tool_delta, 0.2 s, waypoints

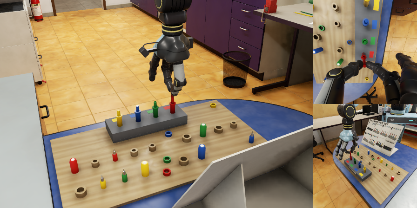R 36 428 865, -1 100 6, -38 -6 92, 4, tips 0 -16 175, 30 95 176, 0 12 177, -30 95 176. Camera 566, -2 49 87, 100 3 0

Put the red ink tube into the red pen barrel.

R500500506500500500496t500507498i500500500m500491496r500500500
